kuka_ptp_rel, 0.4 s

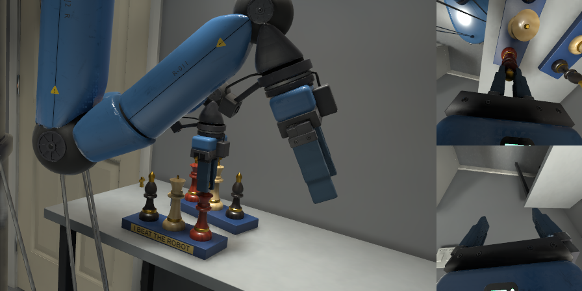R joints 26 -10 144 0 -107 4, 375 -358 328, 41 -20 -89, 49 87 3, 94. L joints -15 -11 117 0 -106 -26, 354 141 164, 0 0 -100, 66 75 0, 20. Torso joints 831. Base. Camera 86 -852 467, 27 94 -19, 96 -26 10

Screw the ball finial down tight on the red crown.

L: PTP_REL {A1 0.04, A2 0.07, A3 -0.09, A4 0.05, A5 -0.08, A6 -47.19}
L: GRIP(0.4)
